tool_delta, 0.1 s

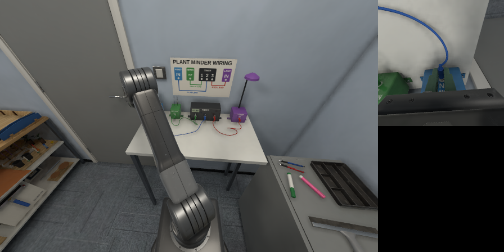R -266 577 793, 3 93 36, -100 0 9, 12. Base. Head 1 41. Camera 1506, 0 65 76, 100 0 0

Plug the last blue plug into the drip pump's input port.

R495501502500500500489 B500500500
